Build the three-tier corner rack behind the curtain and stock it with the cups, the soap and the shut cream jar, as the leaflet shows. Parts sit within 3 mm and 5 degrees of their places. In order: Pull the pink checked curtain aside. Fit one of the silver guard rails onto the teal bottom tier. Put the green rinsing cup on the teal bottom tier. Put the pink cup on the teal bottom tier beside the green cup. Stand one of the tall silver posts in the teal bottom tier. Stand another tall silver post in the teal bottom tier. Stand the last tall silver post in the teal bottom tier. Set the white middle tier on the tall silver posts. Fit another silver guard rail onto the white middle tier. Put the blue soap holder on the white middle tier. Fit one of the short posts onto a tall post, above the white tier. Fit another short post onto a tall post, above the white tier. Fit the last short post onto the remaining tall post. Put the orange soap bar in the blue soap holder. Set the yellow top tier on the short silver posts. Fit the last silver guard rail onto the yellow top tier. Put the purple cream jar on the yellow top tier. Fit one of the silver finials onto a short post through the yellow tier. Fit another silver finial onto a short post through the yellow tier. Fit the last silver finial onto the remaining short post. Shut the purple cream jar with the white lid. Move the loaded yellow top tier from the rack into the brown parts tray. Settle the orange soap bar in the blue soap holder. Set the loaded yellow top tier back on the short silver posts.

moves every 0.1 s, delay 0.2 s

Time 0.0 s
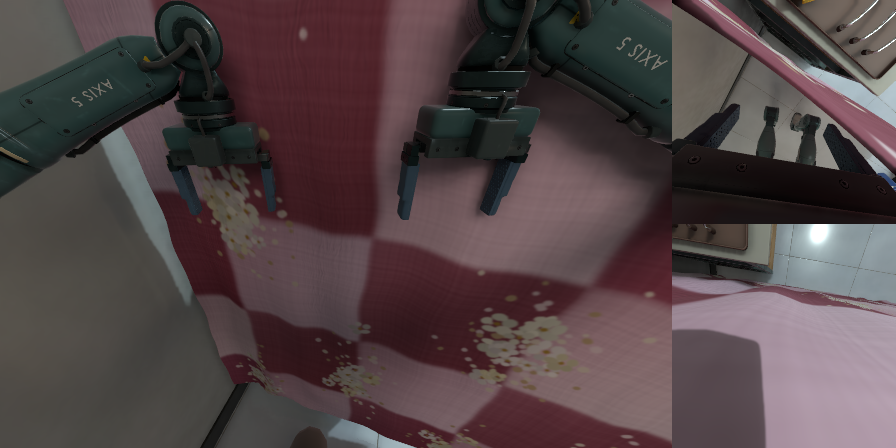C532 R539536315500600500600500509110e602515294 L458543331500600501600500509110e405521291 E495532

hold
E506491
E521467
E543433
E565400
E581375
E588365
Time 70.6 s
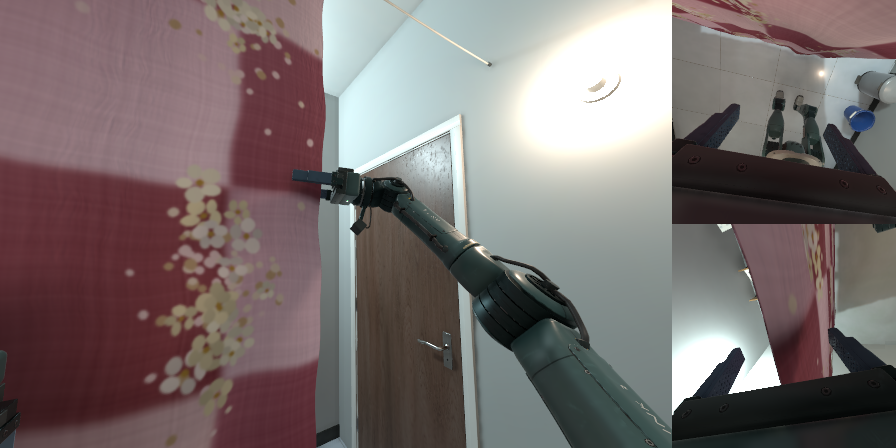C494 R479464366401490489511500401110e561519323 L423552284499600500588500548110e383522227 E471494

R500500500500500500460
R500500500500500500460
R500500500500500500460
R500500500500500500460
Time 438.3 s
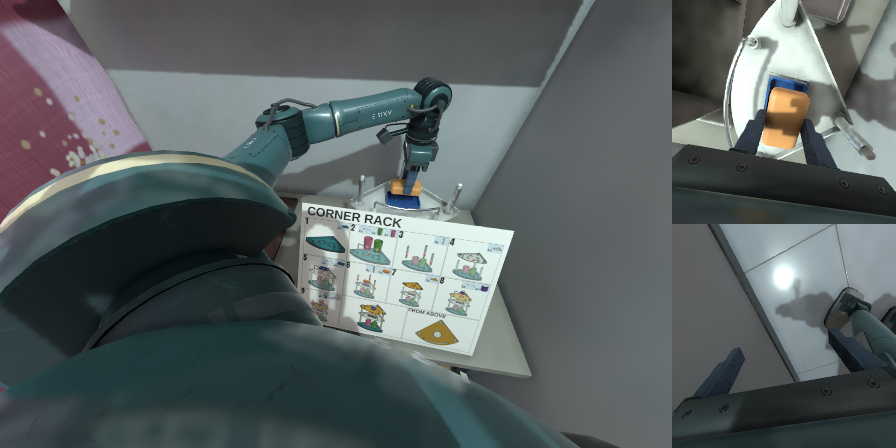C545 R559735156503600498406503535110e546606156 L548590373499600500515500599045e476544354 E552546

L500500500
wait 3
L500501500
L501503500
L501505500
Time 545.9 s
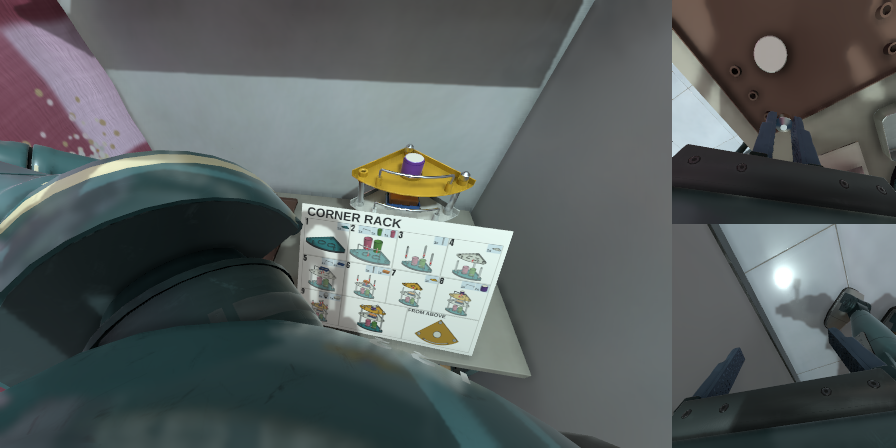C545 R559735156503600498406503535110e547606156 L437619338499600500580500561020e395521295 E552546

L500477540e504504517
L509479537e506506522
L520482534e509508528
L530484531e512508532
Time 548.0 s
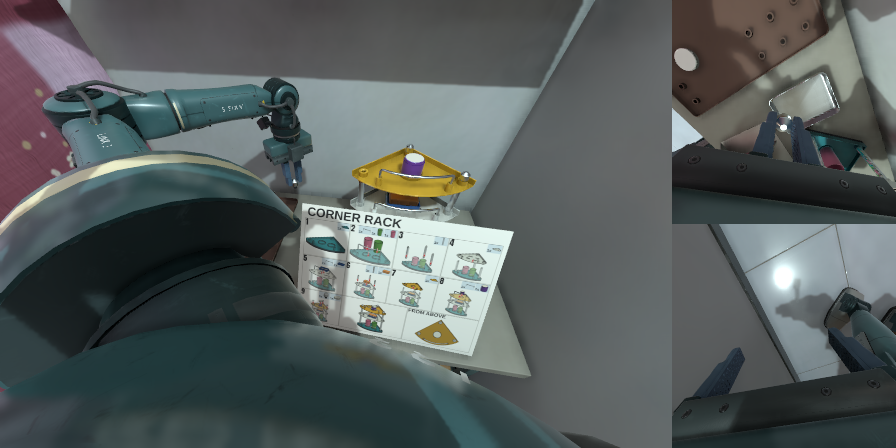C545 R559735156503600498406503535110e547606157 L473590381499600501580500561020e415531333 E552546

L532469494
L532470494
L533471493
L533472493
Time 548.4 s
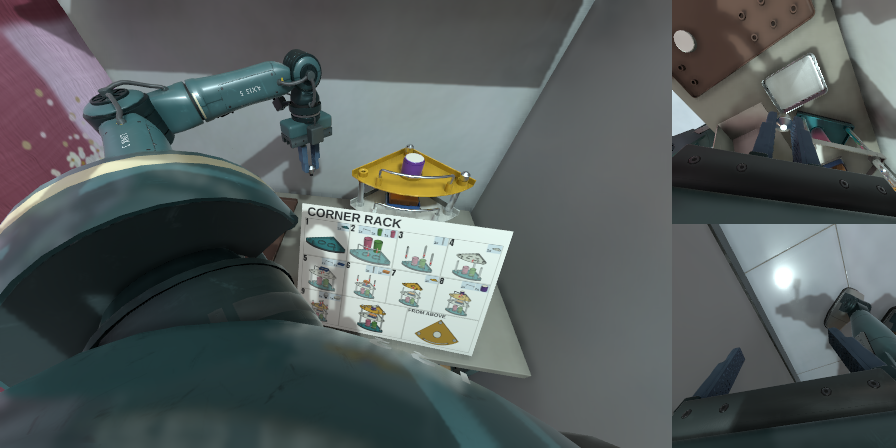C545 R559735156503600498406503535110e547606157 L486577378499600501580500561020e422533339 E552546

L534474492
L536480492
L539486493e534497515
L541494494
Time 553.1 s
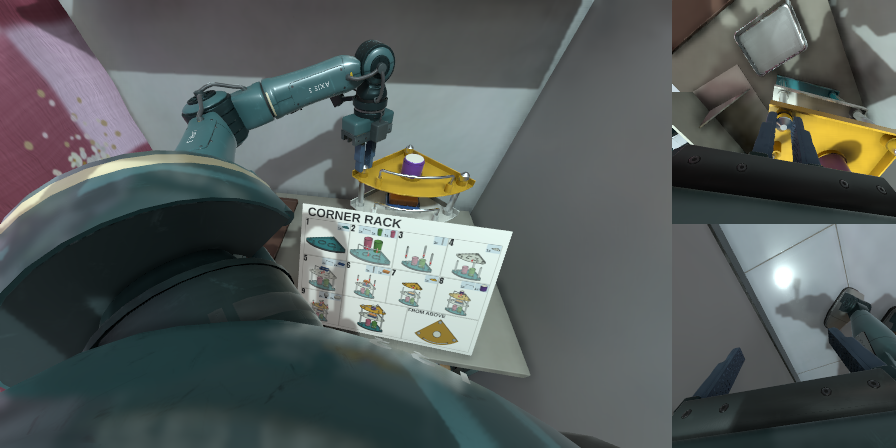C545 R559736157503600499406503535110e547606158 L518574373500600501580499561020e449538353 E552546

hold
hold
hold
hold
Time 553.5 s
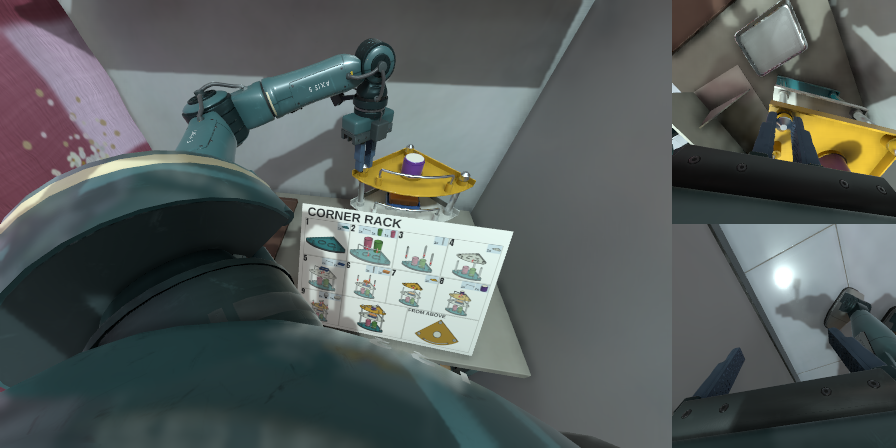C545 R559736156503600498406503535110e547606157 L518574373500600501580500560020e449538352 E552546

L502501500
L502500500
hold
hold
L500500500
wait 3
L501500500500500500518
hold
hold
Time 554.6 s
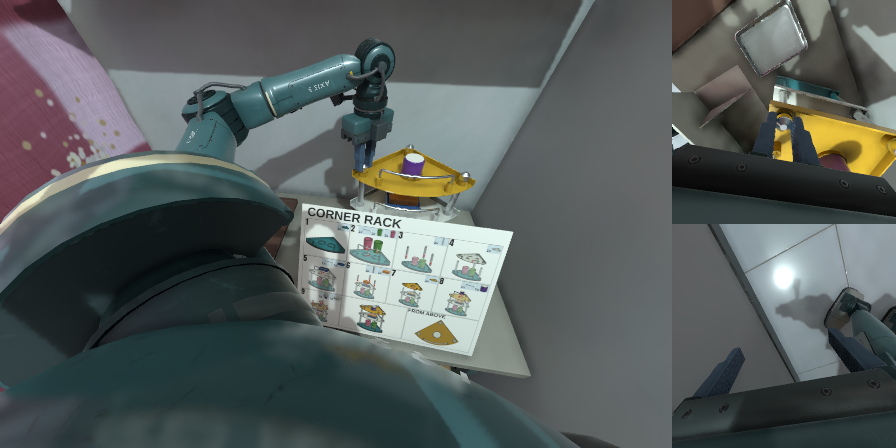C545 R559736156503600498406503535110e547606157 L518574373500600501580500560020e448538352 E552546

hold
hold
hold
L500489500
L498479500
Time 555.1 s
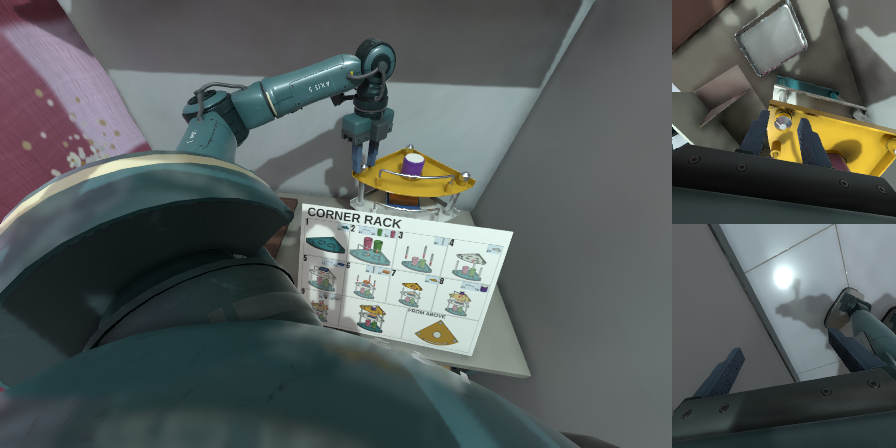C545 R559736156503600498406503535110e547606157 L518574373500600501580500560038e448538352 E552546

L490475501500499500500
L479478502499497500532
L464487504499495500500
L453496506500493500500
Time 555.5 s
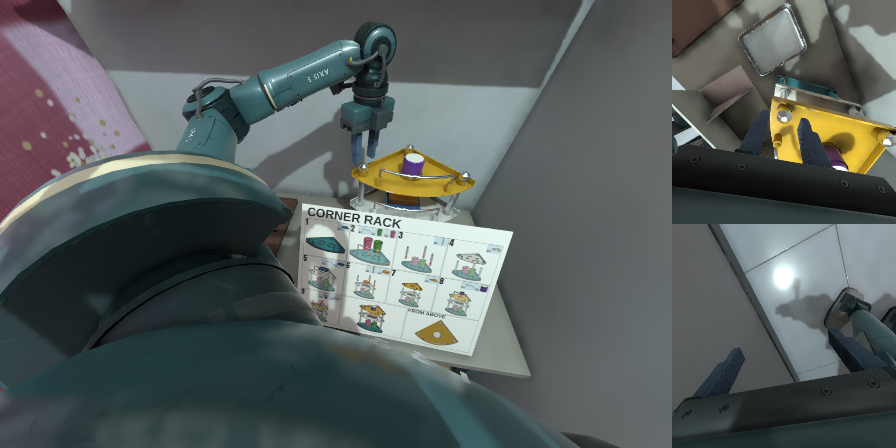C545 R559736156503600498406503535110e547606157 L516567373500600501579500561038e448536352 E552546

L449502507500493500500
L449504506500493500500
L451508504500492501500
L451511502500492501500
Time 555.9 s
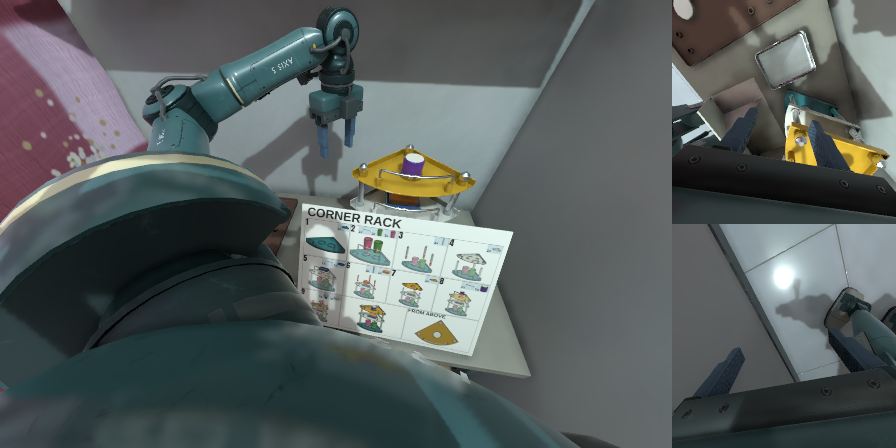C545 R559736156503600498406503535110e547606157 L499564375500600500574500568070e434535347 E552546

L454517497500491500500
L456523493500491500500
L457527492500490500500e469495468
L457528493499490500500
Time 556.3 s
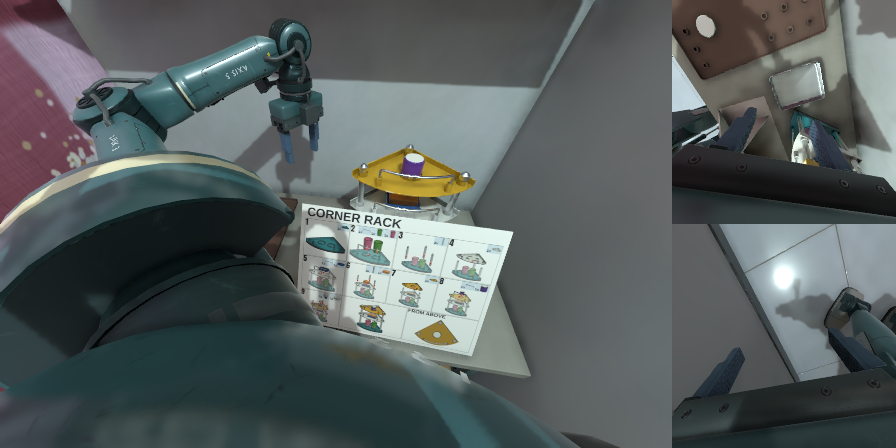C545 R559736156503600498406503535110e547606157 L478569376500600500565500576070e418532336 E552546

L458528492500490500500
L459528490500491500500
L459527488500491500500
L458526488500490500500e484497469
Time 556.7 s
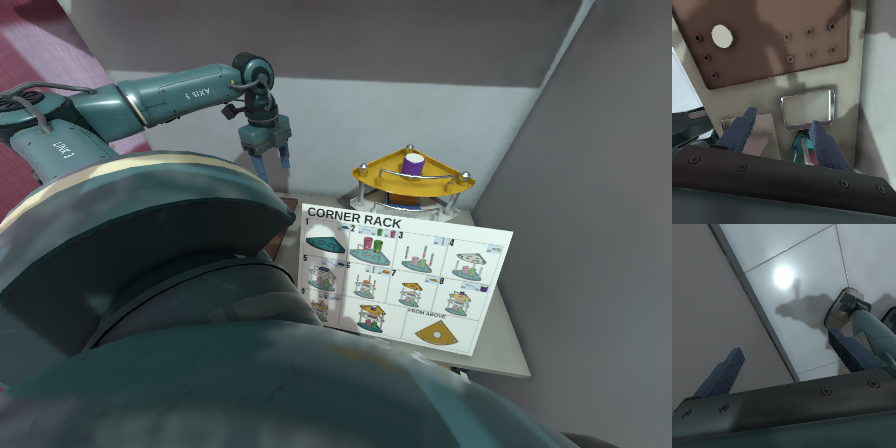C545 R559736156503600498406503535110e547606157 L460581373500600500553500585070e406530322 E552546

L461527486500490500500e486499470
L466529483500491500500e488499472
L471531478500491501500e490497473
L474533474500491501500e491498473
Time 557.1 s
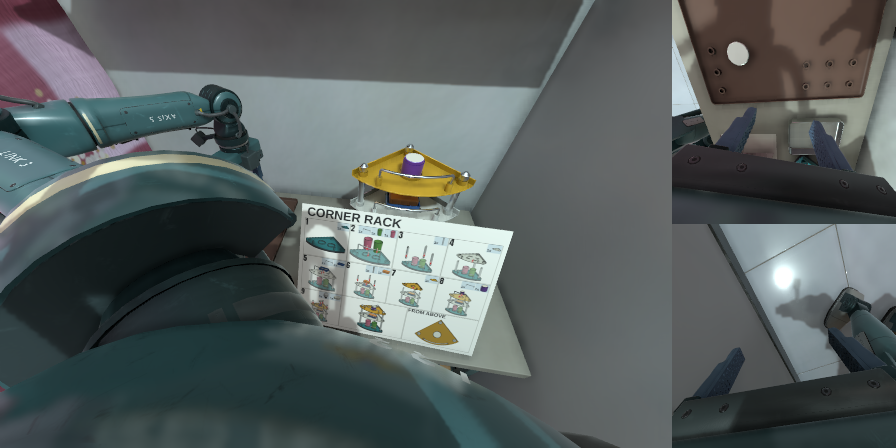C545 R559735156503600498406503534110e547606156 L443592367500600500541500591070e398528308 E552546

L475534471500491500500e492499474
L476533472500491500500e494500475
L476533473500491500500e495501478
L477535474500492500500e496503481
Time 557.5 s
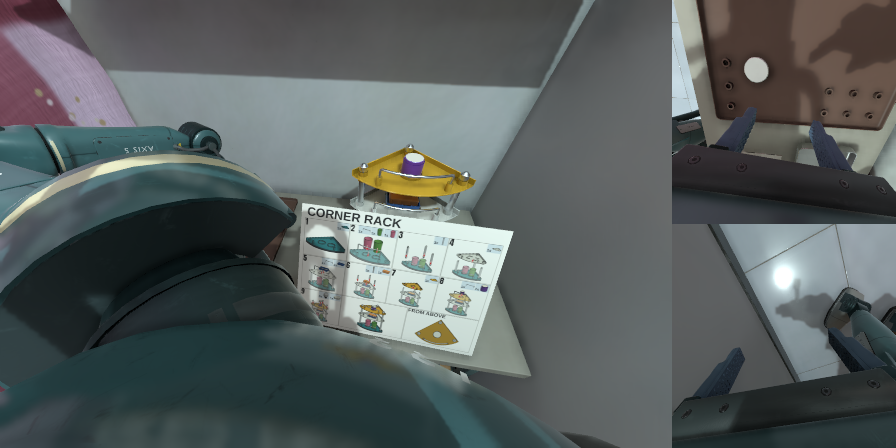C545 R559736156503600498406503535110e547606157 L431606357499600500528500596070e394527297 E552546

L482539479500494500500e498507491
L488542486500496500500e499512501
L494537492e500512507
L497526495e501510507
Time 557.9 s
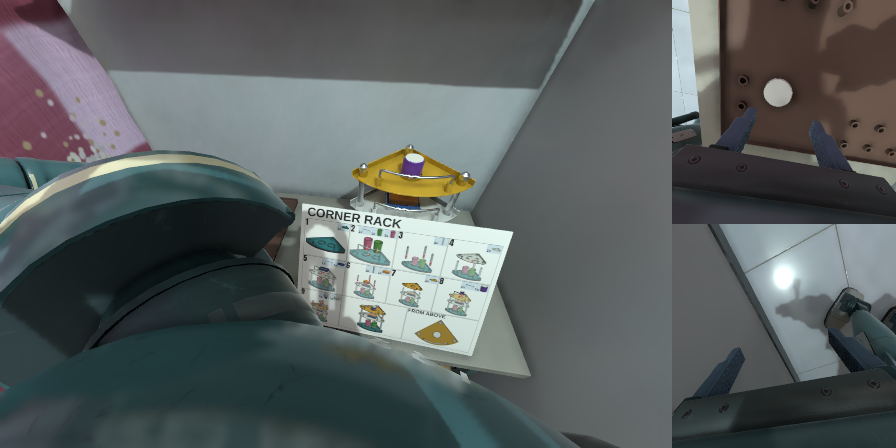C545 R559736156503600498406503535110e547606157 L422622346499600500517500599070e393529290 E552546

L499513497
L500504499
hold
hold
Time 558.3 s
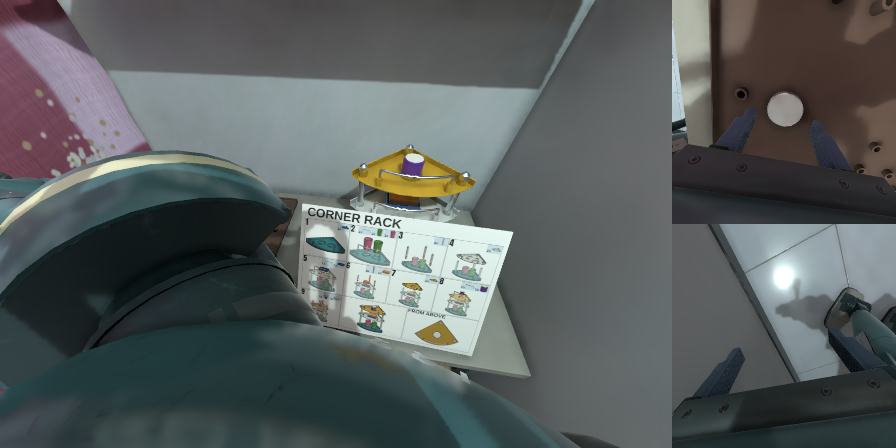C545 R559736156503600498406503535110e547606157 L420633344499600500516500599070e393533292 E552546

L500501500
L500504500
L500506501
L500506501
L500505501
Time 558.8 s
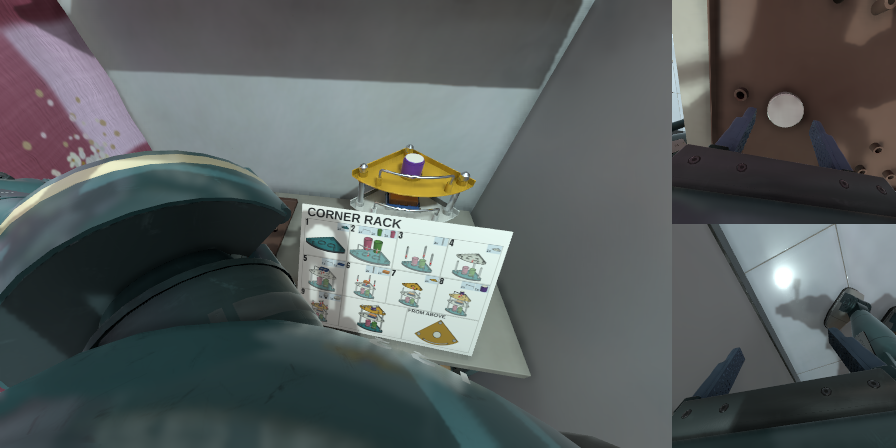C545 R559736156503600498406503535110e547606157 L420634344499600500516500599070e393533292 E552546

L500506501
L500506501
L500505501
L499504500
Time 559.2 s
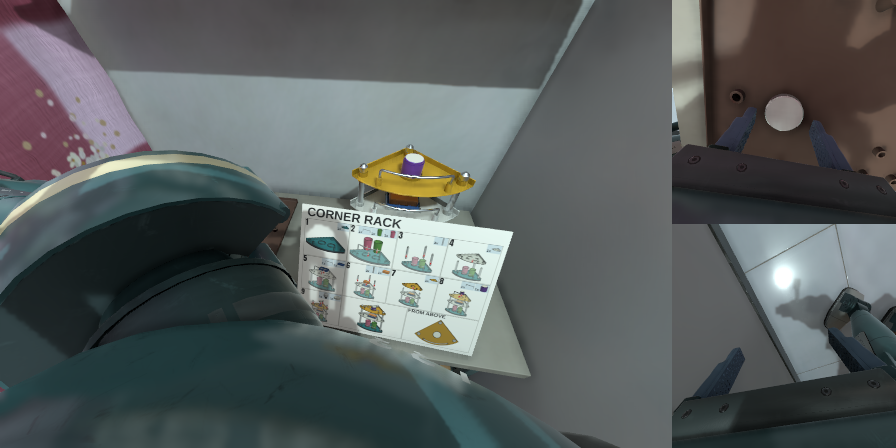C545 R559736156503600498406503535110e547606157 L420637344499600500516500599070e393534294 E552546

L499504499
L499504499
L499504500
L500504501
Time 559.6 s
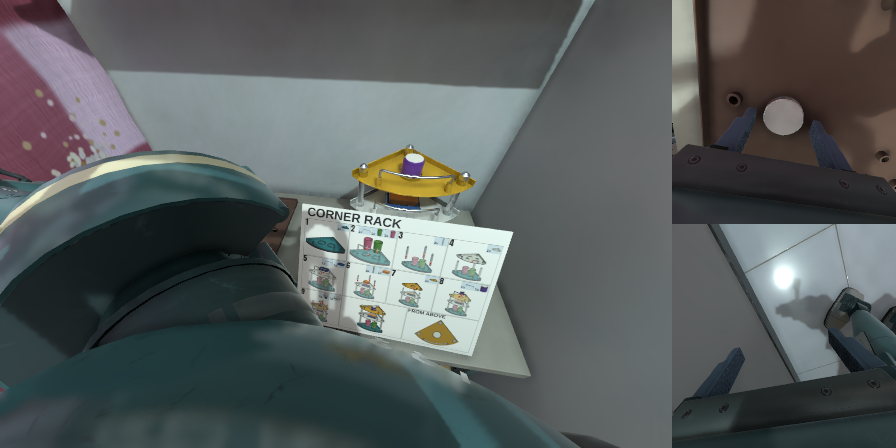C545 R559736156503600498406503535110e547606157 L420639344499600500516500599070e393535295 E552546

L500504500
L500503500
L499503500
hold
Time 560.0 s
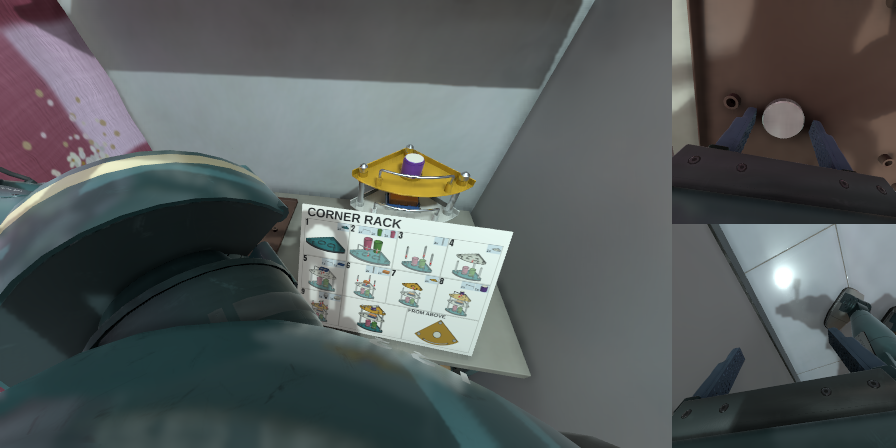C545 R559736156503600498406503535110e547606157 L420640344499600500516500599070e394535296 E552546

hold
hold
L500500499500500500493
hold
L500500500500500500493
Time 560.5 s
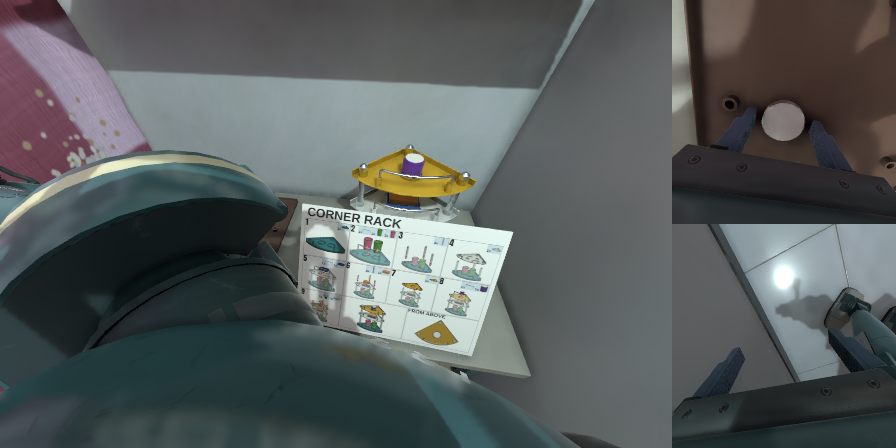C545 R559736156503600498406503535110e547606157 L420641344499600500516500599070e394536296 E552546

L500500500500500500493
hold
L500500500500500500493
hold
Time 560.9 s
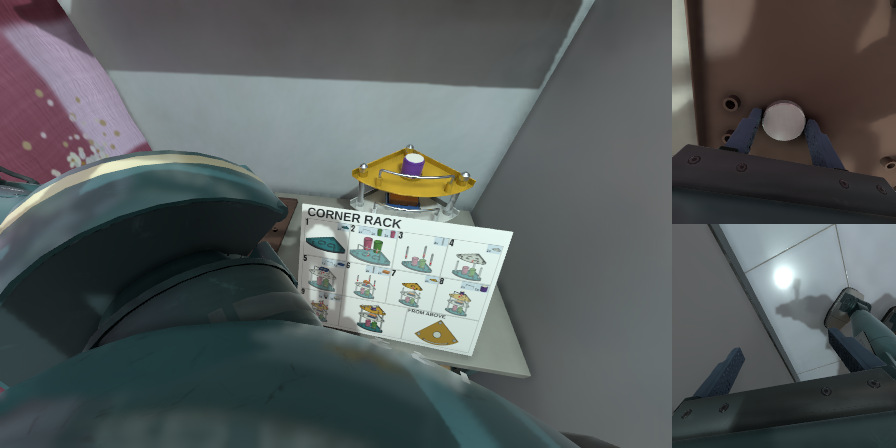C545 R559736156503600498406503535110e547606157 L420641344499600500516500599056e394536296 E552546

L500500500500500500493
hold
L500500500500500500493
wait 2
L499490501e499498494
L500479502e498493490
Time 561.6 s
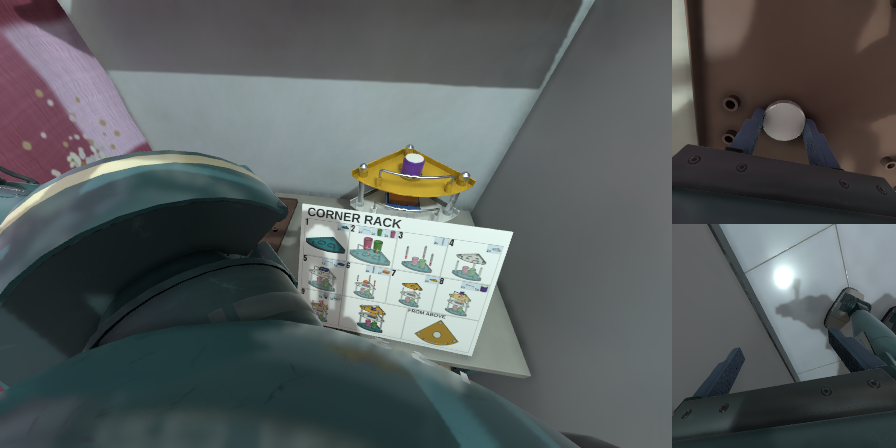C545 R559736156503600498406503535110e547606157 L420641344499600500516500599051e394536296 E552546

L502468503e498487488
L505462505e499486490
L510462513e500488498
L516465520e502493508
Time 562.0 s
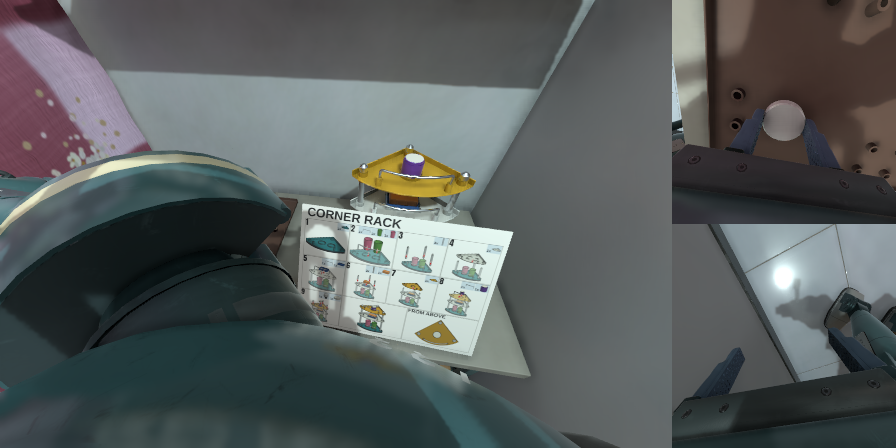C545 R559736156503600498406503534110e547606157 L420631345499600500516500599051e393533292 E552546

L521467524e503496514
L522467523e504497516
L523467524e505498519
L524469525e506500521
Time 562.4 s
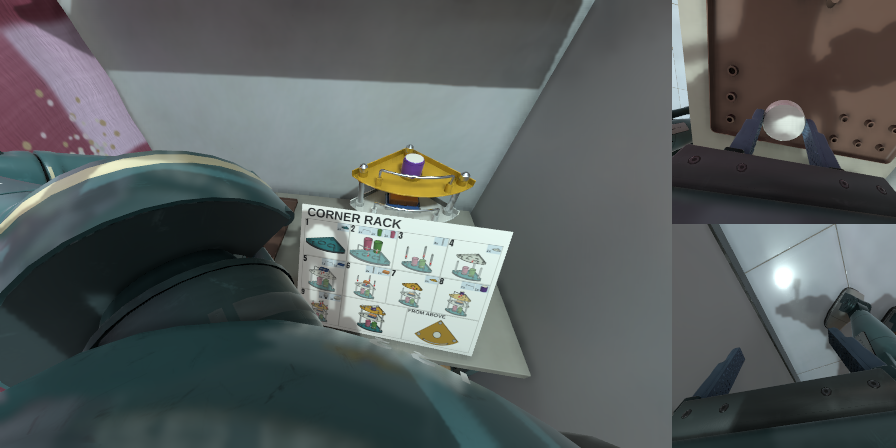C545 R559736156503600498406503534110e547606157 L427616353499600500516500599051e393529294 E552546

L527472524e508502524
L530475522e509502526
L533476520e511503528
L535476520e513504530
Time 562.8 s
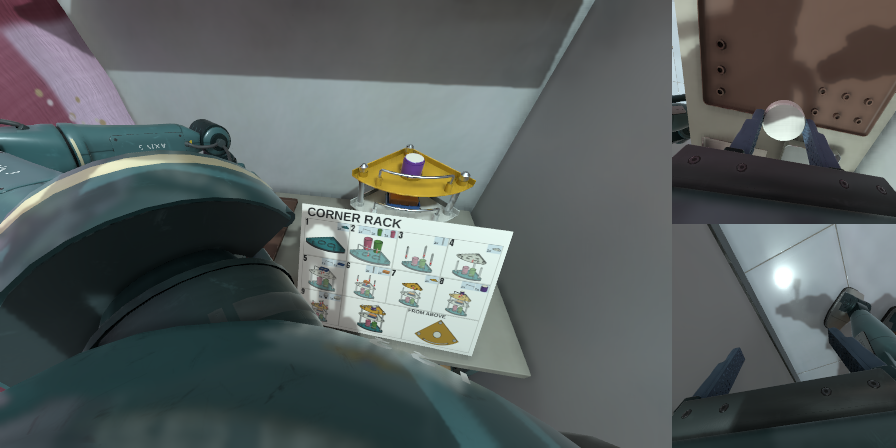C545 R559735156503600498406503535110e547606157 L438603363499600500516500599051e396529303 E552546

L536476520e515504531
L536477521e518504532
L537479520e520505532
L537480519e523506532
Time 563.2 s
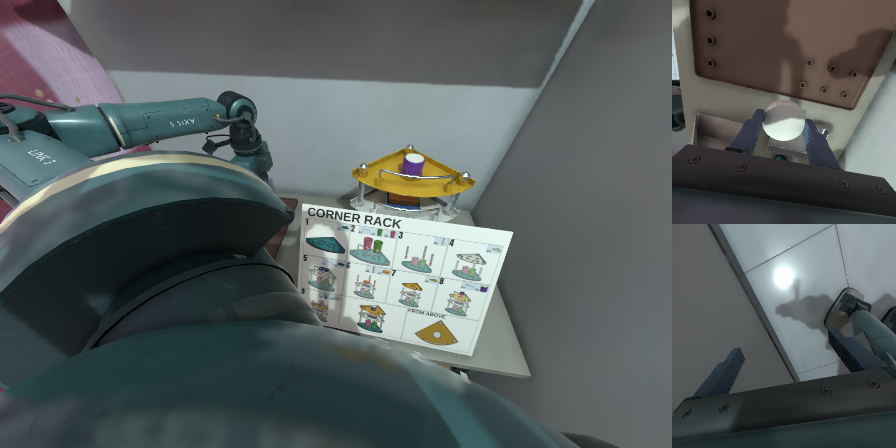C545 R559736156503600498406503534110e547606157 L453593372499600500516500599051e401530315 E552546

L536479517
L536477514
L536474506
L537472500
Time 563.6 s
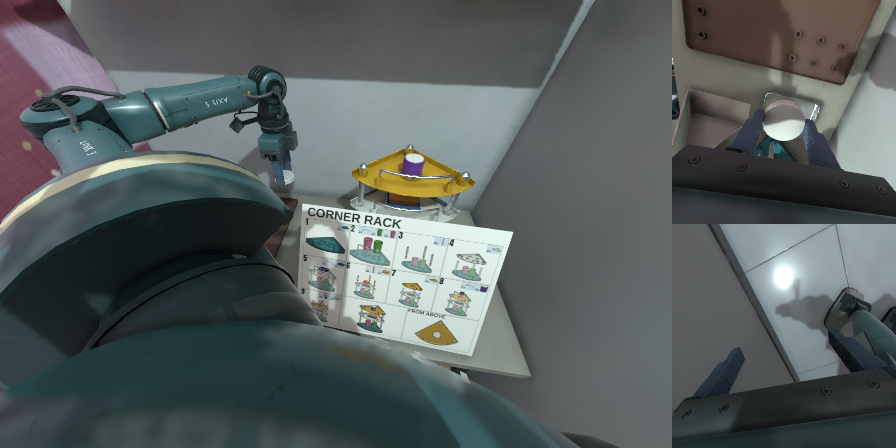C545 R559736156503600498406503534110e547606157 L468584379499600500516500599051e411532329 E552546

L537472498
L536473500
L535475500
L535476500
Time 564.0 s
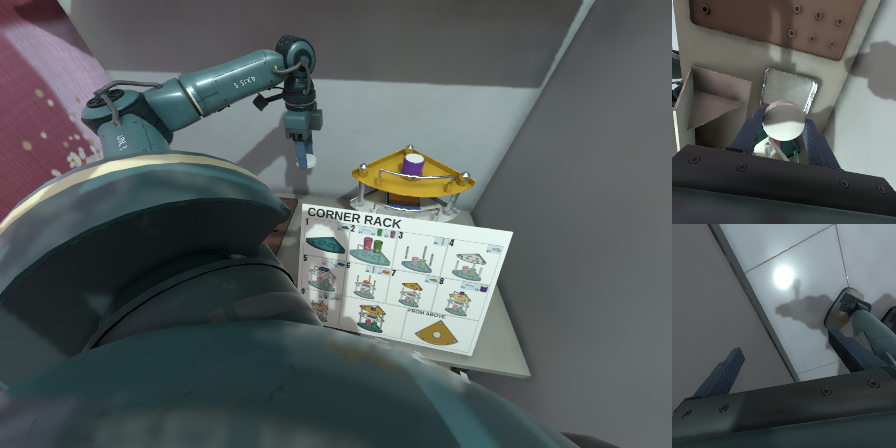C545 R559736156503600498406503535110e547606157 L484572380499600500516500599051e421534339 E552546

L539479499
L543483498
L546488497
L547492495
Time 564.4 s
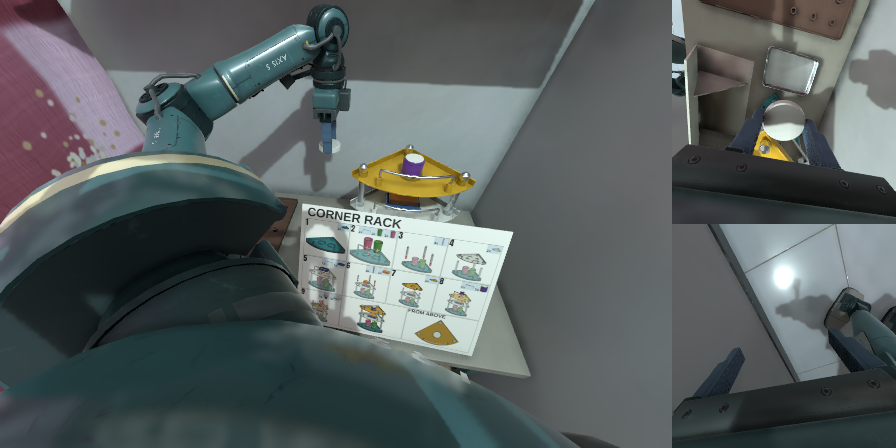C545 R559736156503600498406503535110e547606157 L500562380499600500516500599051e435534347 E552546

L547496494e540495511
L548497493e539491508
L548498493e539487506
L548498494e539485503
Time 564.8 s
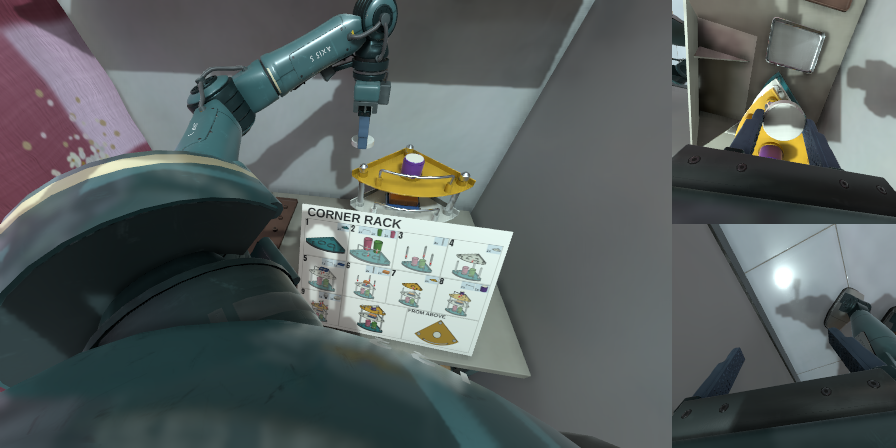C545 R559736156503600498406503535110e547606157 L520559377499600500516500599051e452533353 E552546

L546499495e539487501
L543501496
L535503496
L525504497
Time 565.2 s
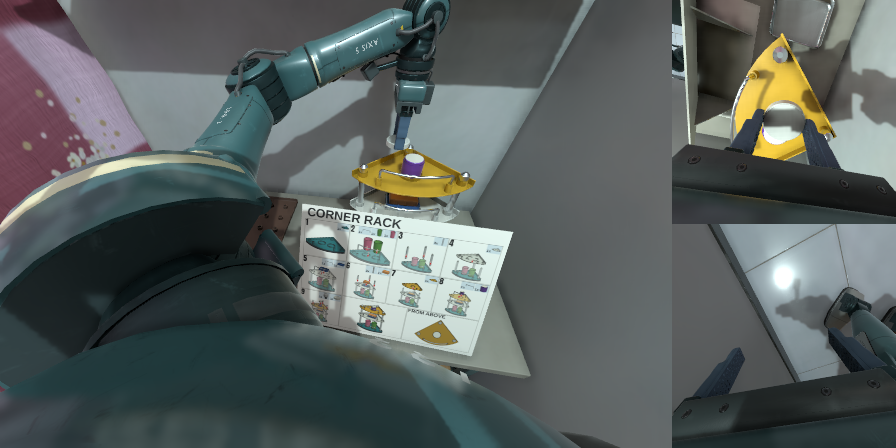C545 R559736156503600498406503535110e547606157 L540559375499600500516501599051e469527355 E552546

L513502498
hold
L500500500
hold
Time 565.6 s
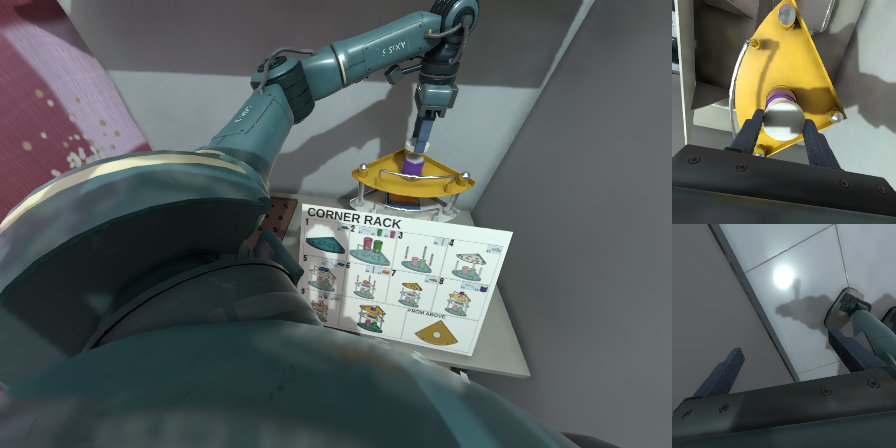C545 R559736156503600498406503535110e547606157 L549560374499600500516500599051e479527354 E552546

hold
L499505499
L499510498
L500513498
L501512499
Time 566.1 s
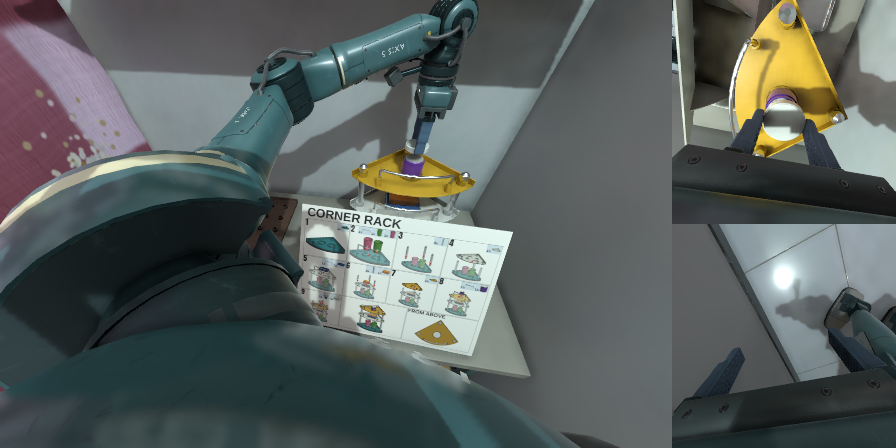C545 R559736156503600498406503535110e547606157 L549561373499600500516500599051e479527354 E552546

L501507499
hold
hold
hold
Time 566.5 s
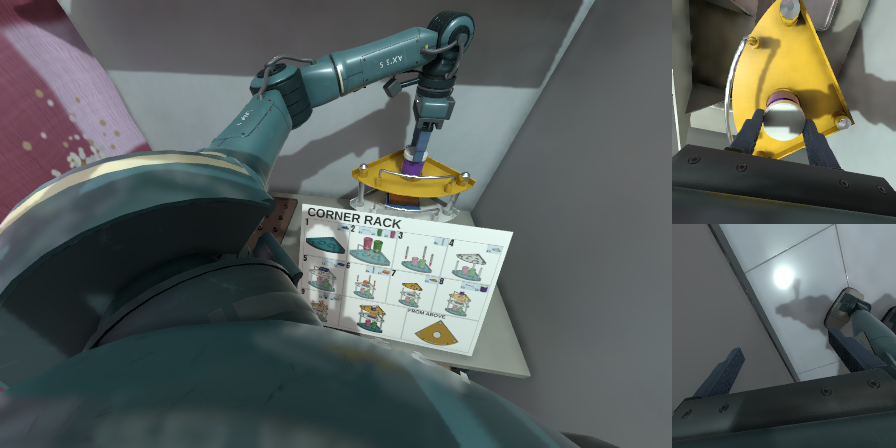C545 R559736156503600498406503535110e547606157 L549565373499600500516500599051e478529354 E552546

hold
L500500499
L500501499
L500502499
L500503500
hold
L500502500
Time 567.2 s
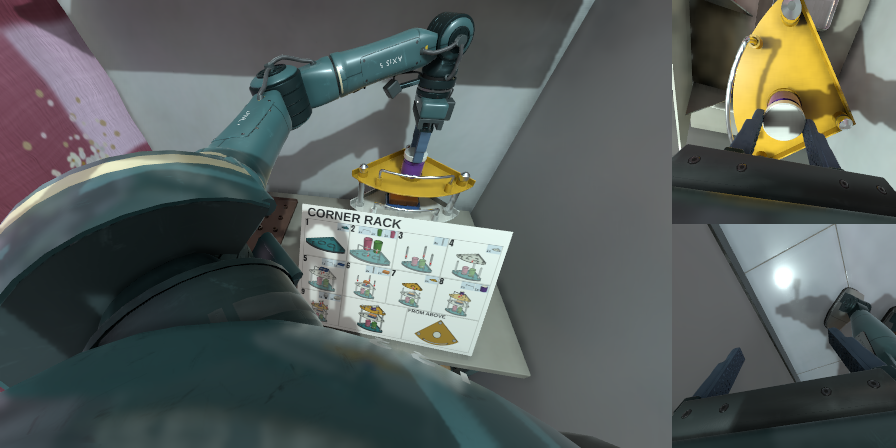C545 R559736156503600498406503535110e547606157 L549565373499600500516500599051e478529354 E552546

L500502499
L499503499
L499503500
L499503500
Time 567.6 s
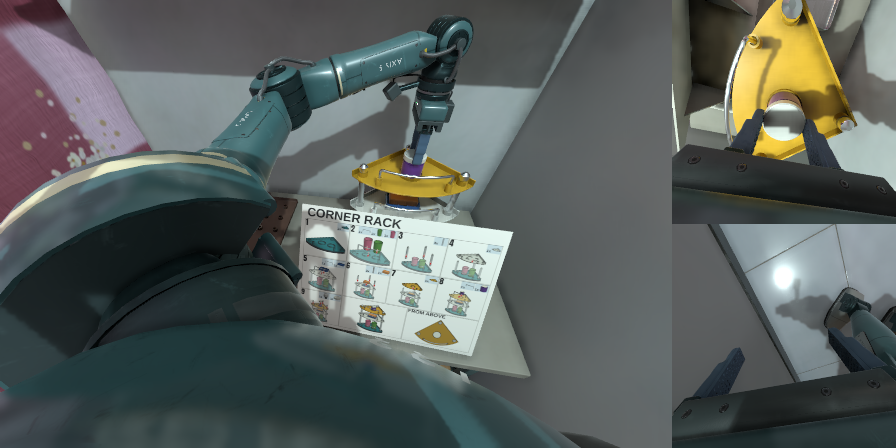C545 R559736156503600498406503535110e547606157 L549566372499600500516500599051e478529354 E552546

L499504500
L499505500
L500500500500500500500
hold
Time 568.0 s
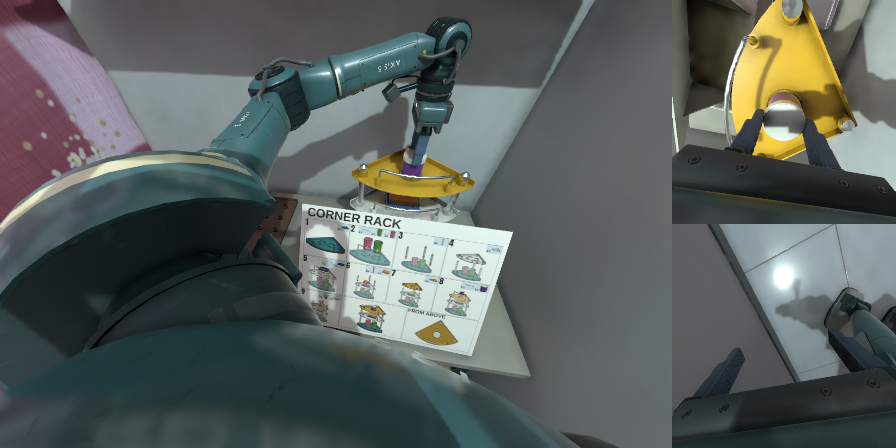C545 R559736156503600498406503535110e547606157 L549567372500600501516499599051e477530354 E552546

hold
hold
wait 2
L500500500499500501500
L499500501
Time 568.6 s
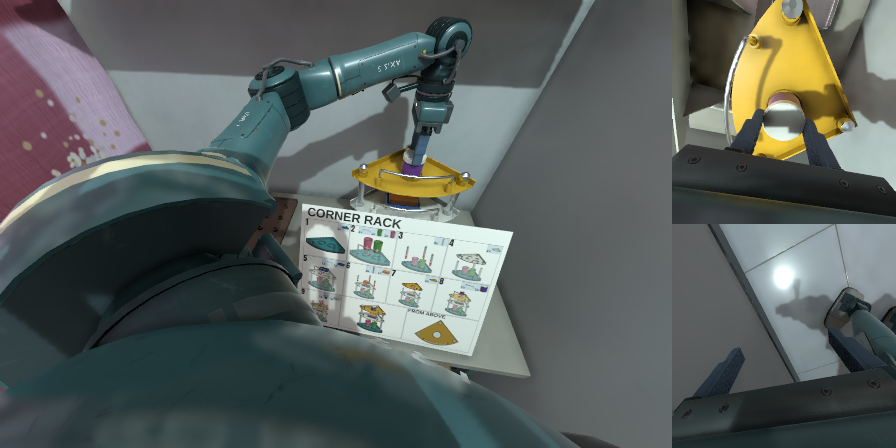C545 R559736156503600498406503535110e547606157 L549567372500600501516499599051e477530354 E552546

hold
hold
L500501500
L501502500
L501503501
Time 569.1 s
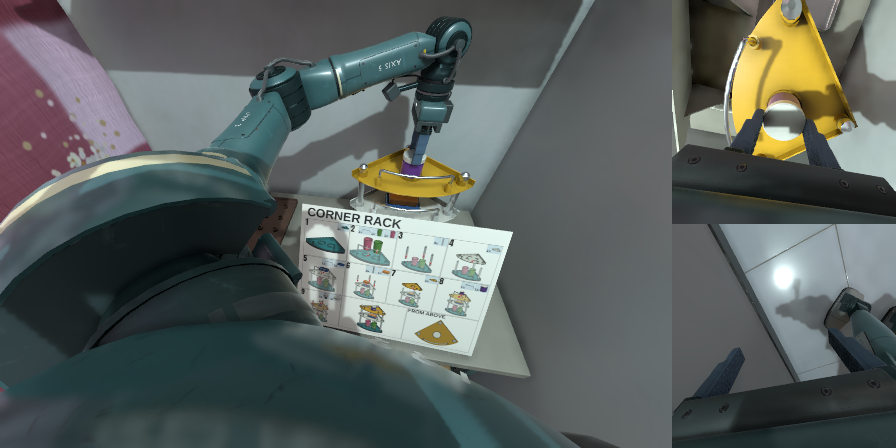C545 R559736156503600498406503535110e547606157 L548567373499600500516500599051e478530354 E552546

L501503500
hold
L500502499
L500503500
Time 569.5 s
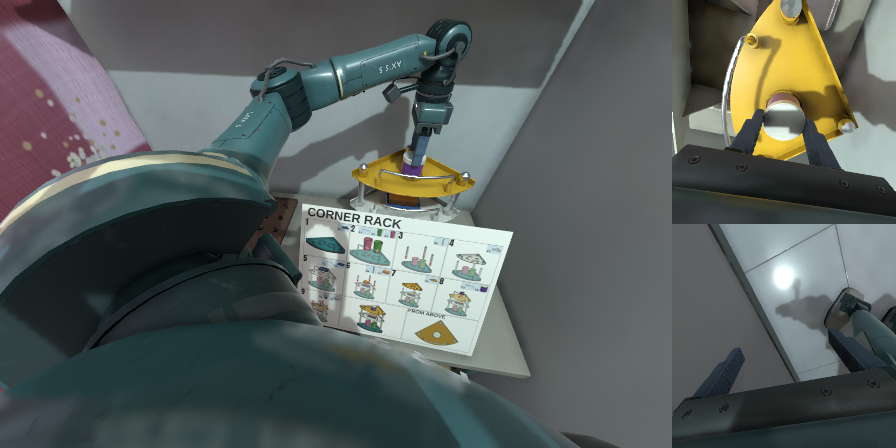C545 R559736156503600498406503535110e547606157 L549568373499600500516501599051e478530354 E552546

L500504500
L500505500
hold
L500506500
L499508500
L500500501500500500500
L500500500
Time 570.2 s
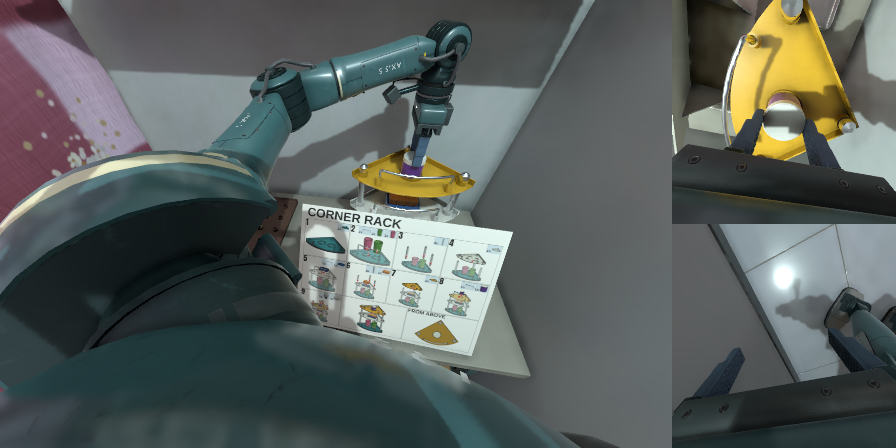C545 R559736156503600498406503535110e547606158 L549568373500600500516500599051e478530354 E552546

hold
hold
hold
hold
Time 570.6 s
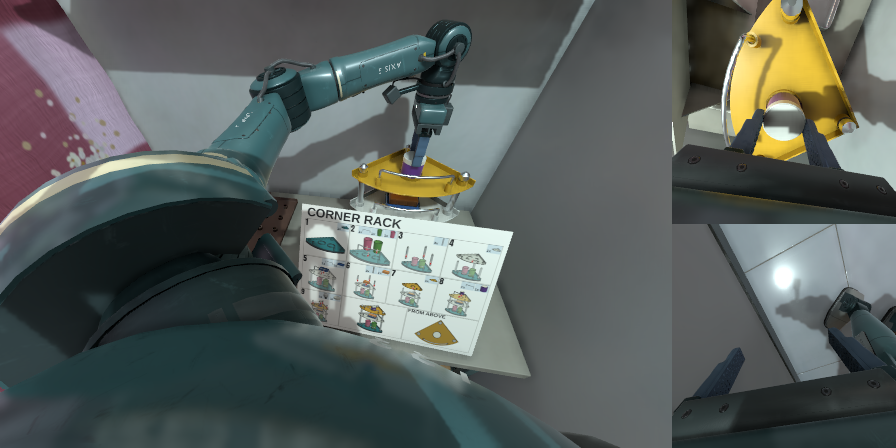C545 R559736156503600498406503535110e547606157 L549568372500600500516500599051e478530354 E552546

L500500500500500500524
hold
hold
hold
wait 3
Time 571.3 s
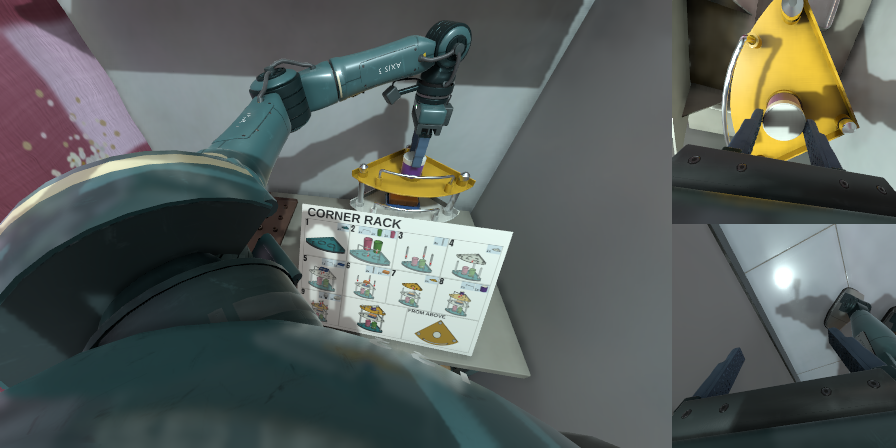C545 R559736156503600498406503535110e547606157 L549568372500600500516500599058e478530354 E552546

hold
hold
hold
L500493501
L500486500
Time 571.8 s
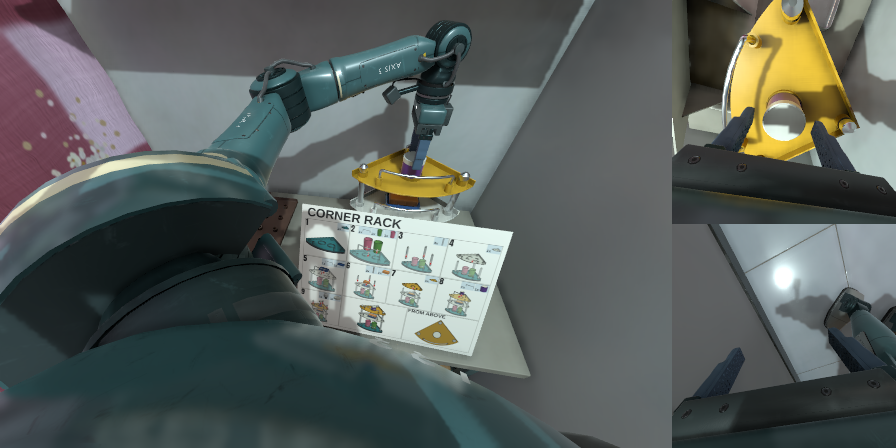C545 R559736156503600498406503535110e547606157 L549568372500600500516500599075e478530354 E552546

L500478498
L499475494500499501535
L496476488e497484499
L493480484e490481498
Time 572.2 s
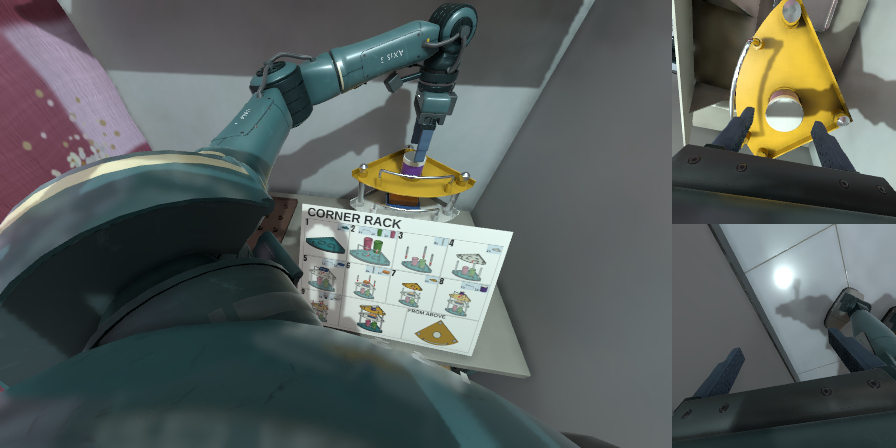C545 R559736156503600498406503535110e547606157 L549561372500600500515500599075e478528354 E552546

L492485484e488483498
L494490487e491490499
L497494493
hold
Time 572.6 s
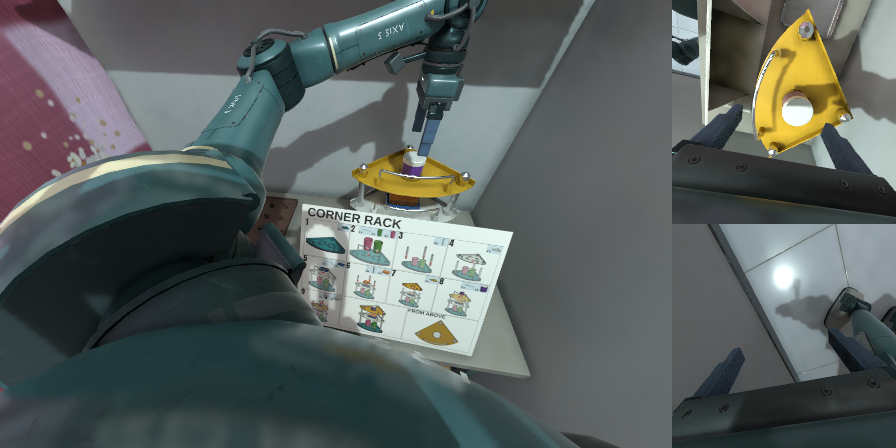C545 R559736156503600498406503535110e547606157 L546553366499600500515500599107e476521353 E552546

hold
L500500501500497500472
L500500501500492500500
L500501502500487500500
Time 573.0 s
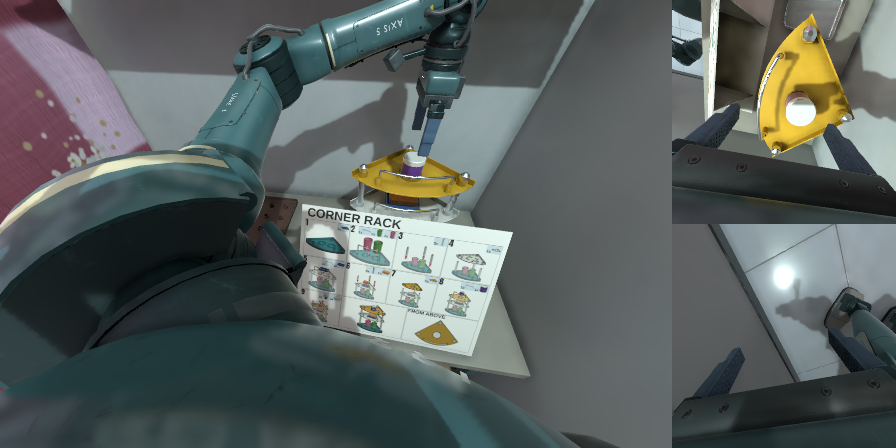C545 R559736156503600498406503534110e548607158 L546553365499600500514500599110e475520353 E552546

L501501503500483500500
L501501504500482500500
L501501504500482500500
L501501503500482499500
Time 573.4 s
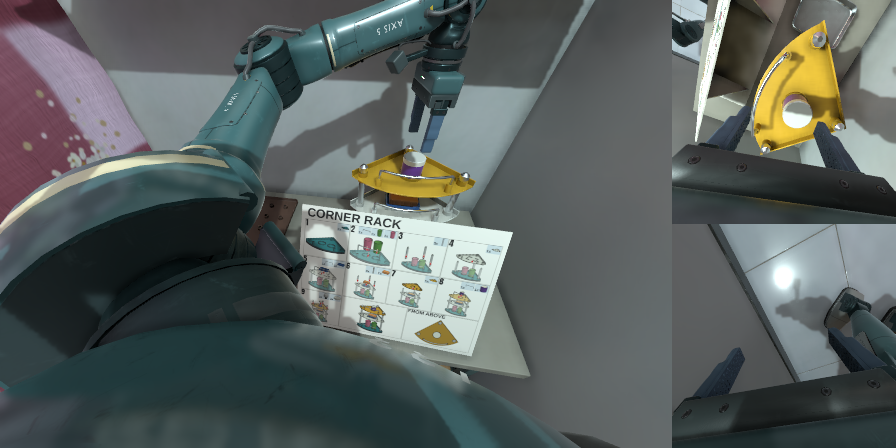C545 R559736156503600498406503535110e548607158 L546553366499600500494500600082e475520353 E552546

L501501503500481499500
L501501504500481500500
L501502504500482500500
L502502504500482500500
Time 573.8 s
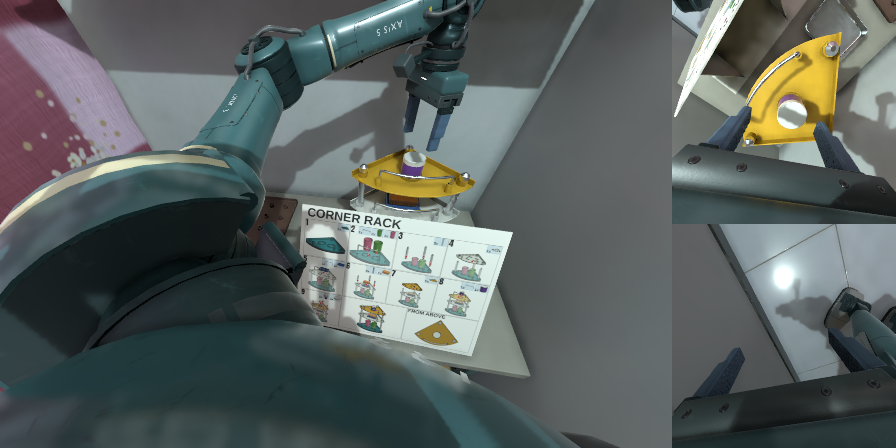C545 R559736156503600498406503535110e548607158 L546553367500600500467500594082e475521353 E552546

L502502504500482500500
L502502504500482500500
L501502504500482500500
L501502504500482500500
